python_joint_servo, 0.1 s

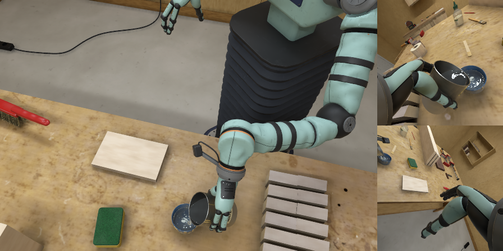R joints 121 39 -94 115 -126 88 -101, 405 15 312, 0 0 -100, 100 0 0, 81, tips 13 -10 103, 18 89 104, 3 90 105. L joints 28 35 -9 86 38 -103 112, 555 410 81, 23 -11 -97, -43 -90 0, 71, tips 12 5 105, 17 -78 106, 4 -78 107. Torso joints 373. Camera 727 593 806, -28 -49 -82, -87 50 0
right.servo_j([2.116, 0.684, -1.639, 2.011, -2.207, 1.528, -1.761])
right.gripper.move(0.081)
right.move_thumb(0.013, -0.010, 0.103)
right.move_index(0.018, 0.089, 0.104)
right.move_middle(0.003, 0.090, 0.105)
left.servo_j([0.495, 0.611, -0.158, 1.498, 0.662, -1.804, 1.957])
left.gripper.move(0.071)
left.move_thumb(0.012, 0.005, 0.105)
left.move_index(0.017, -0.078, 0.106)
left.move_middle(0.004, -0.078, 0.107)
torso.move(0.373)

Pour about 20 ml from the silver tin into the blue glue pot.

right.servo_j([2.116, 0.684, -1.639, 2.012, -2.207, 1.528, -1.761])
left.servo_j([0.496, 0.611, -0.157, 1.500, 0.664, -1.808, 1.957])
left.gripper.move(0.056)
left.move_thumb(0.012, -0.020, 0.107)
left.move_index(0.016, -0.059, 0.106)
left.move_middle(0.004, -0.068, 0.106)
